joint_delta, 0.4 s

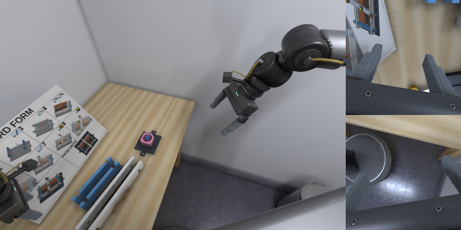R joints 106 63 -106 126 -56 15 73, 435 -263 255, 6 50 -87, 99 -11 0, 110. L joints 99 61 -119 136 -71 -12 106, 344 366 129, 0 0 -100, -84 -55 0, 62. Torso joints 788. Base. Head -14 49. Camera 126 -19 682, 64 -16 -75, -25 -97 0

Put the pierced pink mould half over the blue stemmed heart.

R500500500501500499501500 L514666495514468497316503 B500500500 E500500
